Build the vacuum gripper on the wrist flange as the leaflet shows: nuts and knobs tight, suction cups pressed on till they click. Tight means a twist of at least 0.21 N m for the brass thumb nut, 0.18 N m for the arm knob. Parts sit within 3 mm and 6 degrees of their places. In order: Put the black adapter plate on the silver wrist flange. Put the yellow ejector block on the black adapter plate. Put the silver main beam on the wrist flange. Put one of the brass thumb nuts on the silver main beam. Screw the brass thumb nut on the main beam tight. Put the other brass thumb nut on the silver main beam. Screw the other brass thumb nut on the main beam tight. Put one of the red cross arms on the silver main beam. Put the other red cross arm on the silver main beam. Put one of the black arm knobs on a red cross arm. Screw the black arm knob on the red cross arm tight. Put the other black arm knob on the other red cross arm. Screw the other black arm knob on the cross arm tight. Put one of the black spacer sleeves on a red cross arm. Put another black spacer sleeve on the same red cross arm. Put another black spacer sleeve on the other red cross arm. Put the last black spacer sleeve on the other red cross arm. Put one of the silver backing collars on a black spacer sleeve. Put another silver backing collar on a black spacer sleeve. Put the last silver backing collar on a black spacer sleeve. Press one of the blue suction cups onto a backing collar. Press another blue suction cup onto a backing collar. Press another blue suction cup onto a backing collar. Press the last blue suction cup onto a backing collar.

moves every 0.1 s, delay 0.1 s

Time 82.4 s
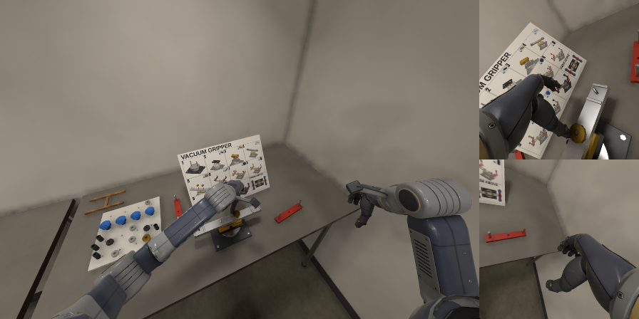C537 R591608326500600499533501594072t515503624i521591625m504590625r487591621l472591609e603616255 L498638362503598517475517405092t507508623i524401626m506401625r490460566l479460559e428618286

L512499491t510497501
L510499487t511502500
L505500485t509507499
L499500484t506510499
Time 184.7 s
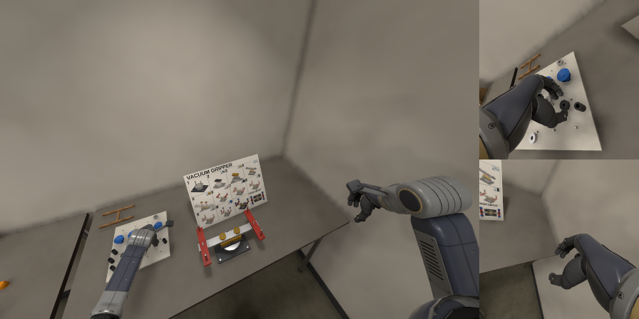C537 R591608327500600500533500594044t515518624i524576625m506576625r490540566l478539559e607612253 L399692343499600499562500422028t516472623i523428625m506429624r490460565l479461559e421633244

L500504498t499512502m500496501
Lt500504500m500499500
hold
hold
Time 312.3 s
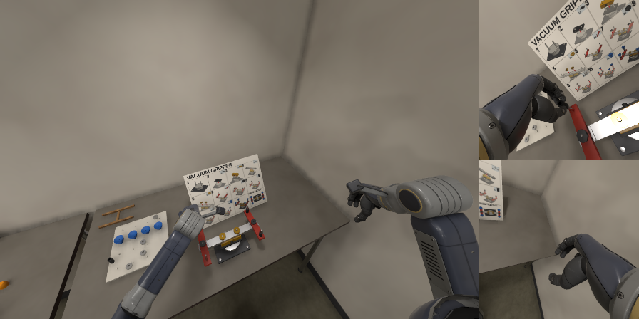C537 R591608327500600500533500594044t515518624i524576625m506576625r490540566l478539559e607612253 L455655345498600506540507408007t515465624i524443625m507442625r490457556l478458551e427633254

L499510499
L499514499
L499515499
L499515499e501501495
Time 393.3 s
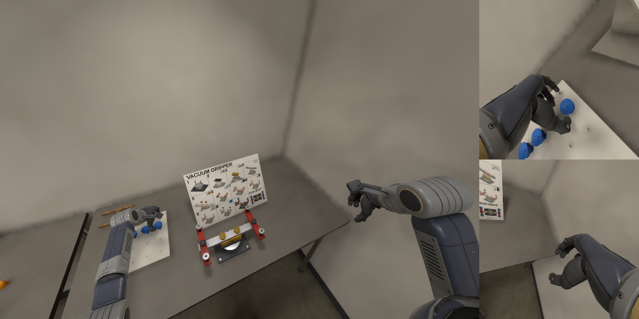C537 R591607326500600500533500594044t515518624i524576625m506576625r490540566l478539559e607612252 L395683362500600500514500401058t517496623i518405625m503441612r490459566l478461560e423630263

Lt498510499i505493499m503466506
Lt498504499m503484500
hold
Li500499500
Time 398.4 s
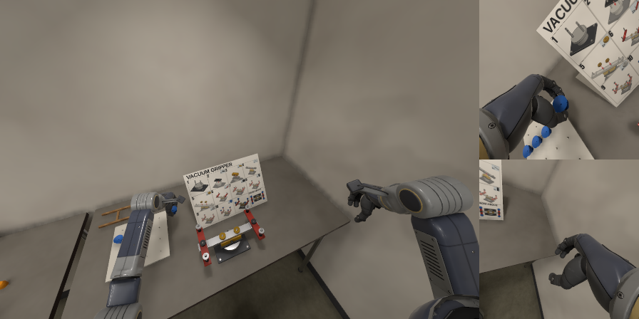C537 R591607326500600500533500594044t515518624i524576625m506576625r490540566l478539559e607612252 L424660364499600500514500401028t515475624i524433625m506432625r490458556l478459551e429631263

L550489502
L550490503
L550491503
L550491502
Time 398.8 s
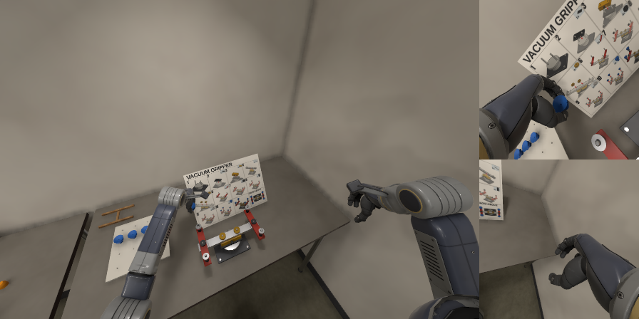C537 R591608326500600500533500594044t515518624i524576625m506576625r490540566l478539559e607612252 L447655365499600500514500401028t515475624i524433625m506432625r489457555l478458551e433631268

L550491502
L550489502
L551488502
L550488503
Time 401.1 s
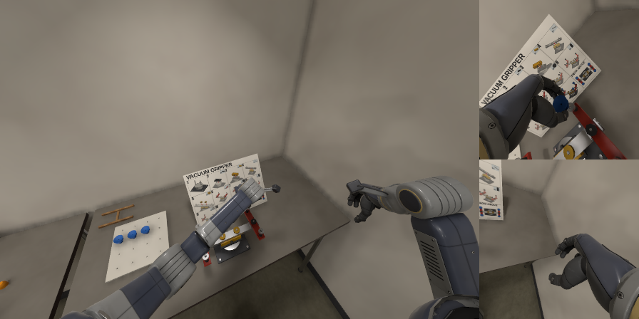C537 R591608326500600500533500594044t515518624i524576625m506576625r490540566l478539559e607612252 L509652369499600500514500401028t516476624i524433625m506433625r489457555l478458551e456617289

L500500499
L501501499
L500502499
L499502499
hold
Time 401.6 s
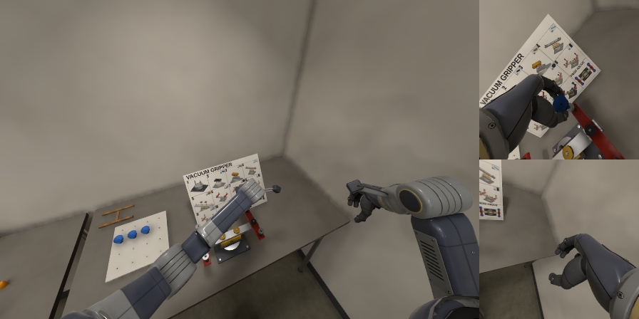C537 R591608326500600500533500594044t515518624i524576625m506576625r490540566l478539559e606612252 L509653369499600500514500401028t516476624i524433625m506433625r489457555l478458551e456617289

L499500498
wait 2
L499500499
hold
L500501499
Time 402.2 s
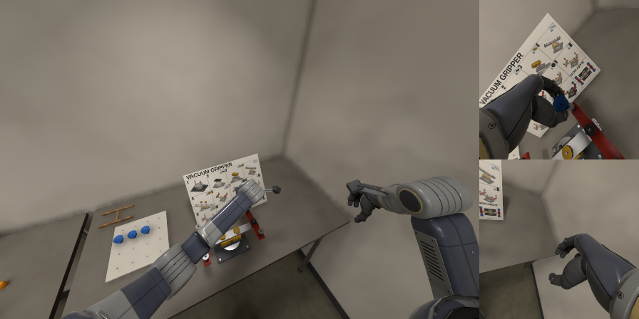C537 R591608326500600500533500594044t515518624i524576625m506576625r490540566l478539559e606612252 L509653369499600500514500401028t516476624i524433625m506433625r489457555l478458551e456617289

L500502499
L499503499
L499504499
L499503499
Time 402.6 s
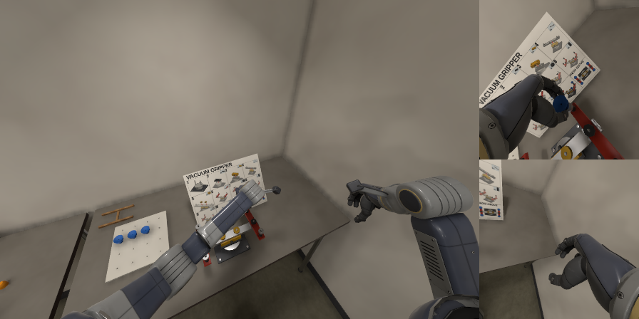C537 R591608326500600500533500594044t515518624i524576625m506576625r490540566l478539559e606612252 L510654369499600500514500401028t516475624i524433625m506433625r489457555l478458551e457617289

hold
hold
L500501498t501477493i498512496m499511496r500500501
L500503498t503468488i498517494m499515494
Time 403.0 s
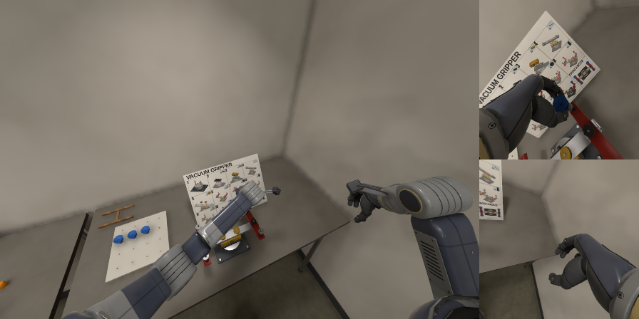C537 R591608326500600500533500594044t515518624i524576625m506576625r490540566l478539559e607612252 L510655369499600500514500401028t516476624i524432625m506433625r489457555l478458551e457617289

L499505498t503467487m499516493
L499505498t504466487i497518494m500517493r500499500
L499503499
hold
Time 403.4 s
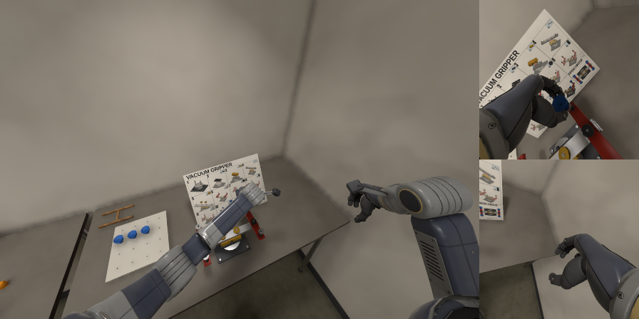C537 R591608326500600500533500594044t515518624i524576625m506576625r490540566l478539559e607612252 L510657369499600500514500401026t515474624i524433625m506433625r490457556l478458551e457618288

L500498498
L500496499
L500495499
hold
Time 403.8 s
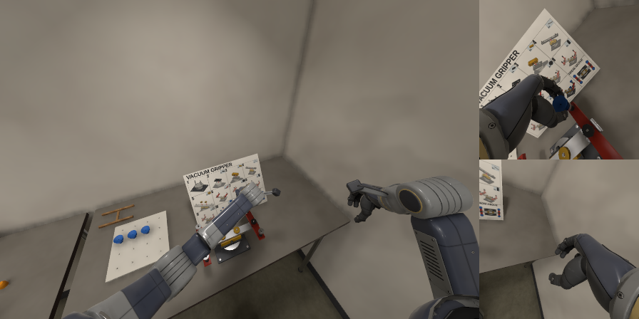C537 R591608326500600500533500594044t515518624i524576625m506576625r490540566l478539559e607612252 L510657369499600500514500401027t515475624i524433625m506433625r490457556l478458551e457618288

hold
Lt502482495i499509498m500509497
Lt500499500i500501500m500501500
Lt500501500i500499500m500499500
Lt500502500i500498500m500498500
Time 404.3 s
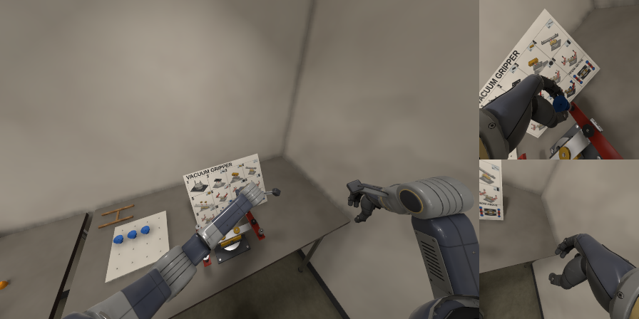C537 R591608326500600500533500594044t515518624i524576625m506576625r490540566l478539559e607612252 L510656369499600500514500401029t515476624i524432625m506432626r490457556l478458551e457618288

Lt500503499i500497499m500497499
Lt500507499i500492499m500493499r500501502l500501501
Lt501512500i500486500m500486499r500502506l501503503
Lt501509500i500490501r500501504l500501504
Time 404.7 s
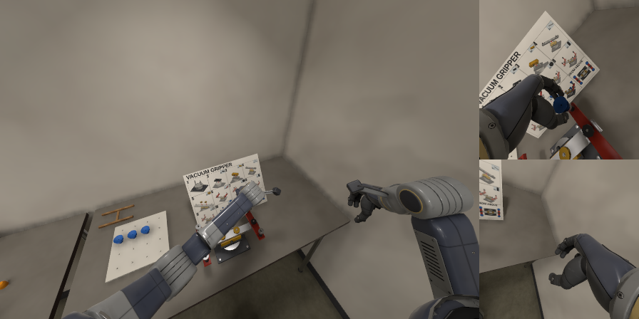C537 R591608326500600500533500594044t515518624i524576625m506576625r490540566l478539559e606612252 L510655369500600500514500401038t514481624i524428625m506427625r490457557l478458551e457618289

Lt500504500m500495500r500503504l501501503
Lr500501504l501501505
L499496498r500501504
L499488498l500500504
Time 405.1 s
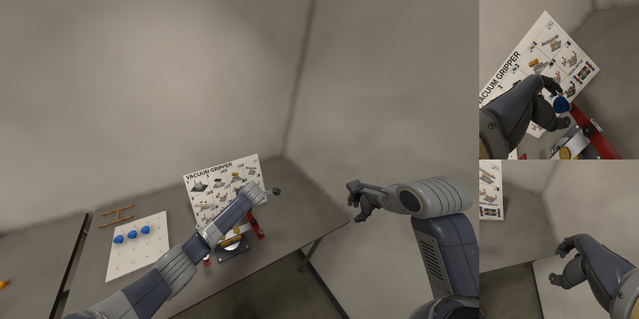C537 R591608326500600500533500594044t515518624i524576625m506576625r490540566l478539559e606612252 L510656369499600500514500401057t515489624i524418626m506417625r490460563l479461556e457618288

L494480498r500500502
L484474497r500500501
L471479496
L457491494
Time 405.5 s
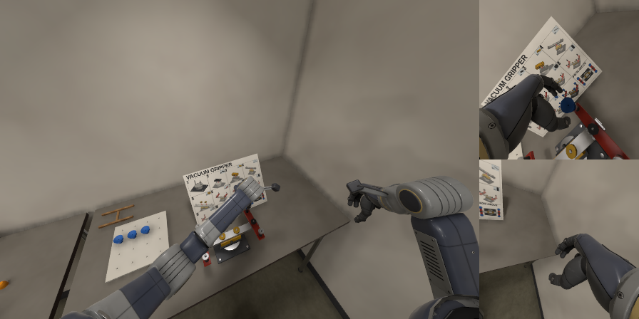C537 R591608326500600500533500594044t515518624i524576625m506576625r490540566l478539559e606612252 L507648369499600500514500401057t515489624i524418626m506417625r490460566l478461560e455617289

L449502493
L447507493
L449509493e475514480
L450510493
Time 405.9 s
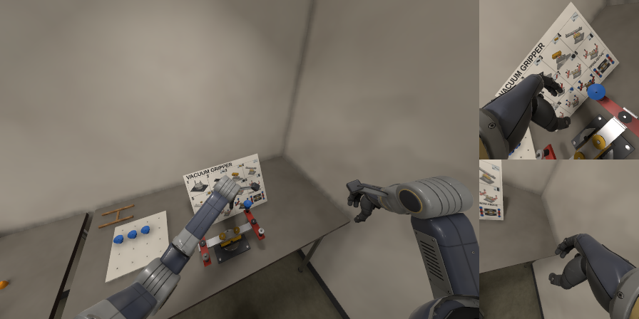C537 R591608326500600500533500594044t515518624i524576625m506576625r490540566l478539559e607612252 L487647367500600500514500401057t515489624i524418626m506417625r490460566l478461560e445624282

L449511493
L449509495
L449509495
L449510494
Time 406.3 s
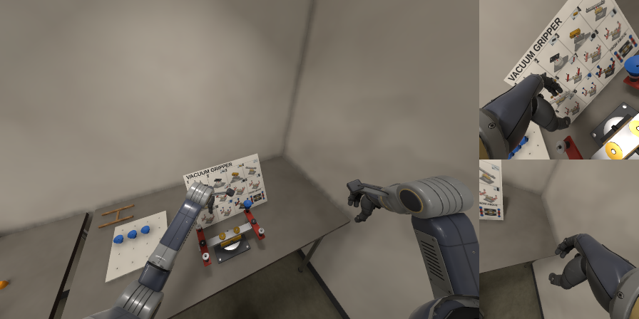C537 R591607326500600500533500594044t515518624i524576625m506576625r490540566l478539559e607612252 L465652364500600500514500401057t515489624i524418626m506417625r490460566l478461560e437629272

L449511494
L449510494
L450511494
L451512494
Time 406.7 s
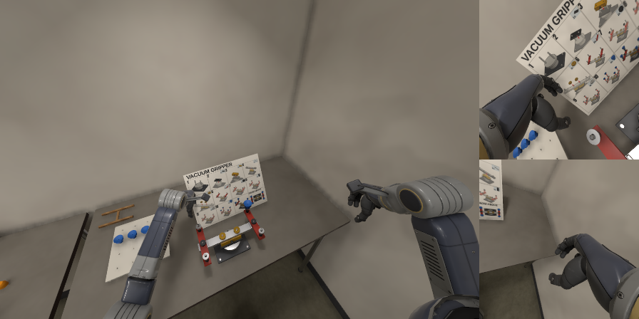C537 R591607326500600500533500594044t515518624i524576625m506576625r490540566l478539559e607612252 L442656363500600500514500401057t515489624i524418626m506417625r490460566l478461560e433632264

L451512494
L449511493
L449510493
L449510494e486496499
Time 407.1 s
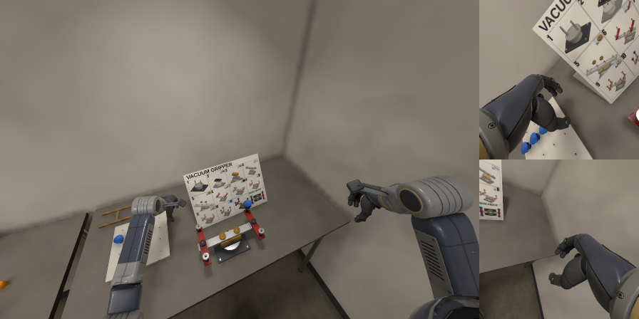C537 R591607326500600500533500594044t515518624i524576625m506576625r490540566l478539559e607612252 L421662360500600500514500401057t515489624i524418626m506417625r490460566l478461560e430633260

L449511495
L448512495
L451515495
L456520495
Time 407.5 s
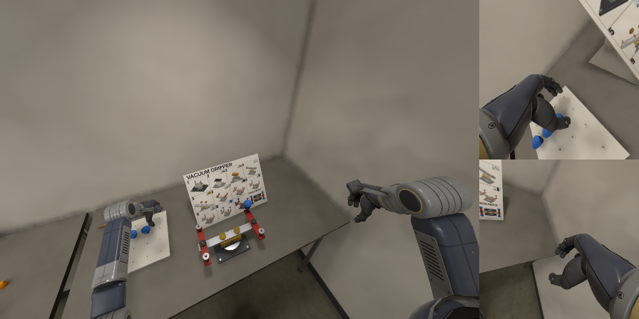C537 R591608326500600500533500594044t515518624i524576625m506576625r490540566l478539559e607612252 L398667358500600500514500401057t515489624i524418626m506417625r490460566l478461560e424631260

L466524495
L479525496
L490523496
L496517497
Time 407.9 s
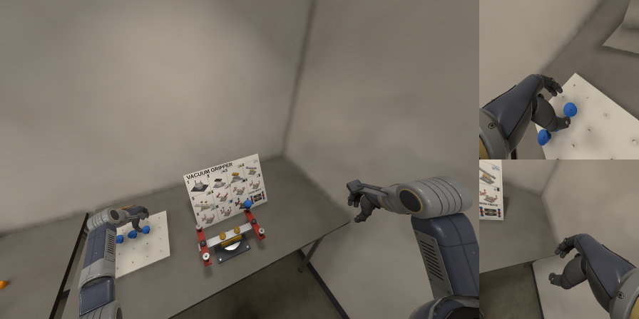C537 R591608326500600500533500594044t515518624i524576625m506576625r490540566l478539559e607612252 L383677357500600500514500401057t515489624i524418626m506417625r490460566l478461560e420629262

L499511498
hold
hold
hold
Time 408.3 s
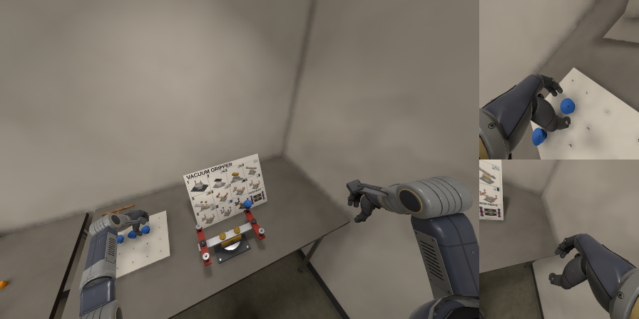C537 R591608326500600500533500594044t515518624i524576625m506576625r490540566l478539559e607612252 L382683356500600500514500401057t515489624i524418626m506417625r490460566l478461560e420629262

hold
hold
L501499500
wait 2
L500500499
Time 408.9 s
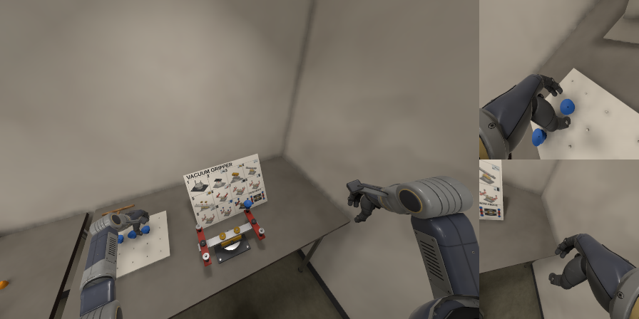C537 R591608326500600500533500594044t515518624i524576625m506576625r490540566l478539559e607612252 L382683357499600500514500401057t515489624i524418626m506417625r490460566l478461560e420629262

hold
L500500499
L500505498
L501511498
L501513498
L501511499
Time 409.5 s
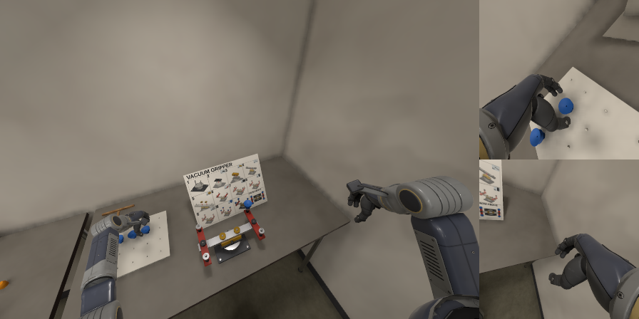C537 R591608326500600500533500594044t515518624i524576625m506576625r490540566l478539559e607612252 L383685356499600500514500401057t515489624i524418626m506417625r490460566l478461560e420629262

L500508499
L500506499
L500503499
hold
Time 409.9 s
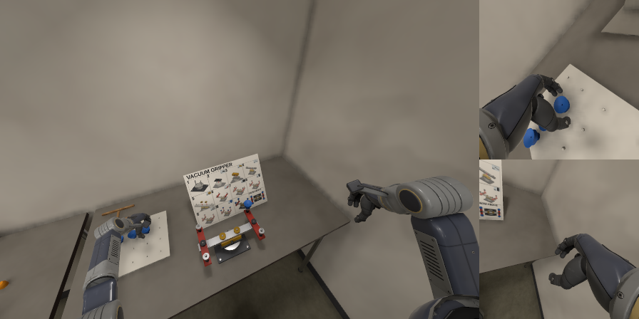C537 R591608326500600500533500594044t515518624i524576625m506576625r490540566l478539559e607612252 L383690356499600500514500401057t515489624i524418626m506417625r490460566l478461560e420629262

hold
Lt500491501i500508500m500508501
Lt500488501i500512500m500512501
Lt500488500i500512500m500512500
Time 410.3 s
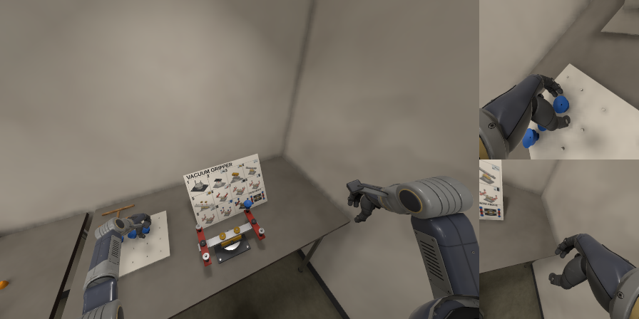C537 R591608326500600500533500594044t515518624i524576625m506576625r490540566l478539559e607612252 L383690356499600500514500401047t515484625i524422626m506422626r490460566l478461560e420629263

Lt500489500i499512500m500512500
Lt500496500i500506500m500506500
Lt501497499i499502499m500502499
Lt502488496i499504498m500504497r500500498l501500498
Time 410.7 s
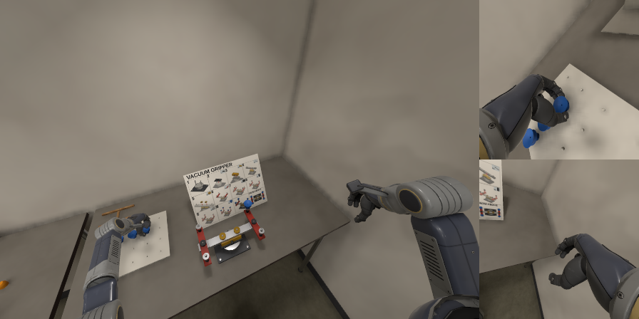C537 R591608326500600500533500594044t515518624i524576625m506576625r490540566l478539559e607612252 L383690356499600500514500401031t514478625i524432626m506432626r490460566l478461560e420629262

Lt502480494i499508497m500507496r500500497
Lt502480495i499510498m500508497r500500497l501500497
Lt501481495i499511497m500510497r500500497
Lr500500497l501500497
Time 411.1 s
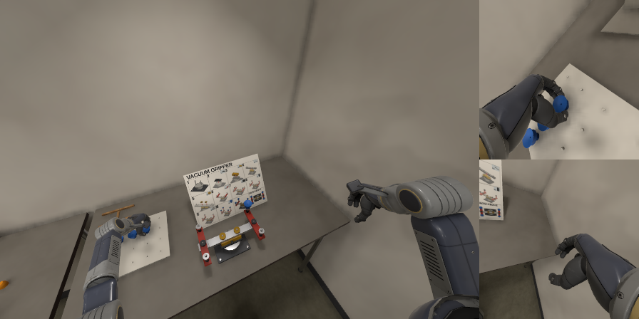C537 R591608326500600500533500594044t515518624i524576625m506576625r490540566l478539559e607612252 L383690356499600500514500401029t515475624i524432625m506431625r490460563l479461557e420629262

Lr500500497
Lr500500497l500500498
L500495499t502480495m499509497r500499497l500500498
L500487499
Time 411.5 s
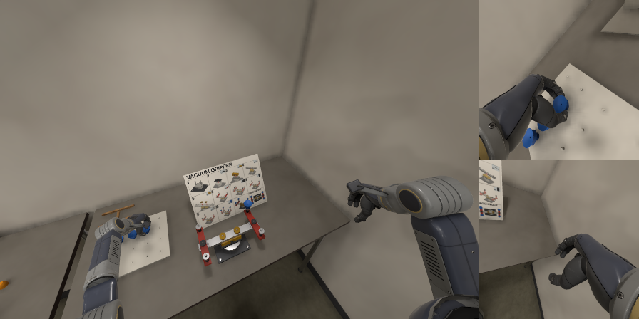C537 R591608326500600500533500594044t515518624i524576625m506576625r490540566l478539559e607612252 L383690356499600500514500401028t515476624i525433625m507432625r490460559l479461554e420629262

L500476499r500499498l500499498
L501463499
L505455498
L512452498r500499499l500499499
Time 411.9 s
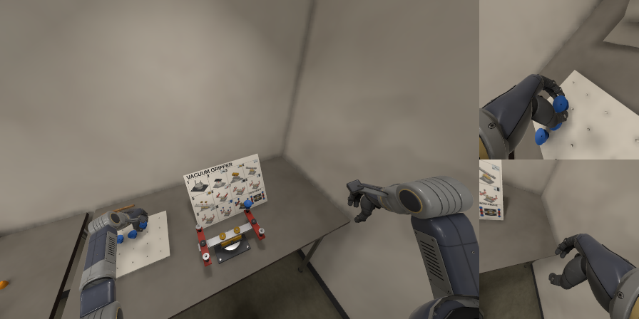C537 R591608326500600500533500594044t515518624i524576625m506576625r490540566l478539559e607612252 L383677356499600500514501401028t515476624i525433625m506432625r490459557l479460552e421629262

L522455497
L533460496e504503497
L541469496r499498499l500499500
L546479494
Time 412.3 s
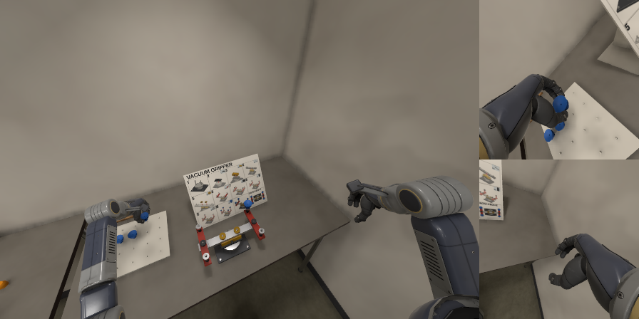C537 R591607326500600500533500594044t515518624i524576625m506576625r490540566l478539559e607612252 L394658355499600501515501401028t515476624i525433625m506432625r490458556l478459551e422630260

L549486494
L551490494
L552492494
L553493493
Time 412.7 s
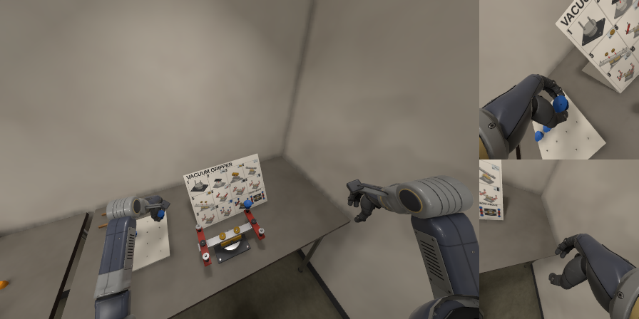C537 R591607326500600500533500594044t515518624i524576625m506576625r490540566l478539559e607612252 L416652353499600500514501401028t515476624i525433625m506432625r490457556l478458551e428633257

L552493493
L552493493
L552493492
L551492493
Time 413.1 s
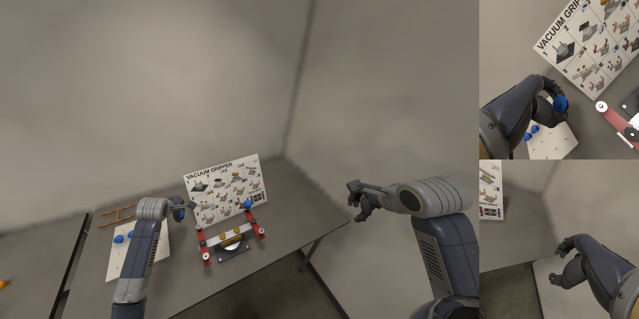C537 R591607326500600500533500594044t515518624i524576625m506576625r490540566l478539559e607612253 L439650350499600500514500401028t515476624i525433625m506432625r490457556l478458551e434635255

L551491493
L551491493
L550491493e502495517
L550492493
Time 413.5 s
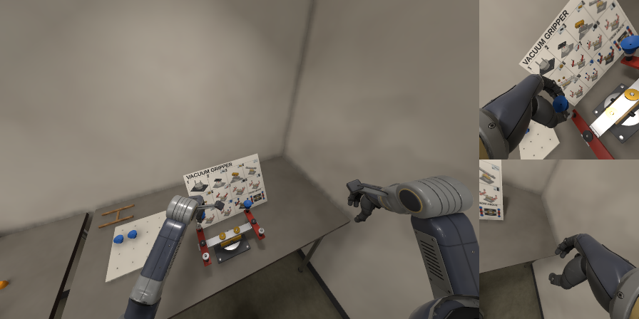C537 R591607326500600500533500594044t515518624i524576625m506576625r490540566l478539559e607612253 L462646347499600500514500401028t515476624i525433625m506432625r490457556l478458551e437634259

L550493493
L551492492
L551492492
L552492493
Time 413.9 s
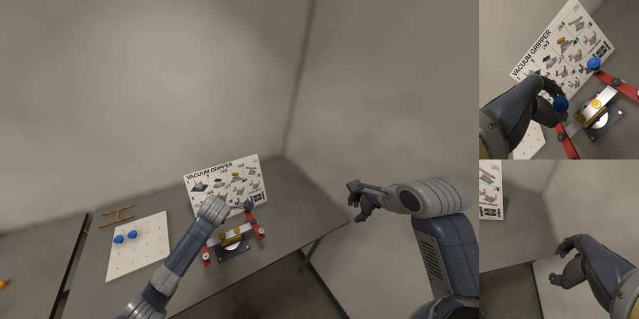C537 R591608326500600500533500594044t515518624i524576625m506576625r490540566l478539559e607612252 L485643344499600500514500401028t515476624i525433625m506432625r490457556l478458551e440631268

L551492493
L550493492
L549498493
L547505494
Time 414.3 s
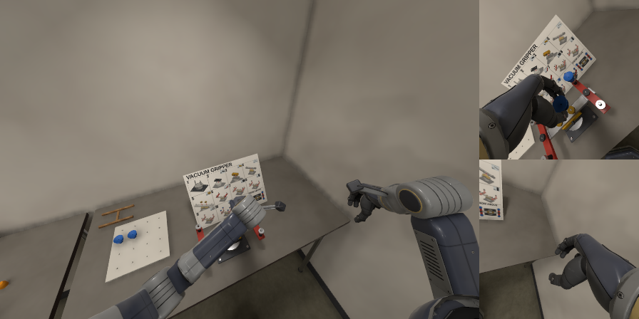C537 R591608326500600500533500594044t515518624i524576625m506576625r490540566l478539559e607612252 L508640341499600500514500401028t515476624i525433625m506432625r490457556l478458551e450626278

L538514495e519491509
L525521496
L513522498
L504519499
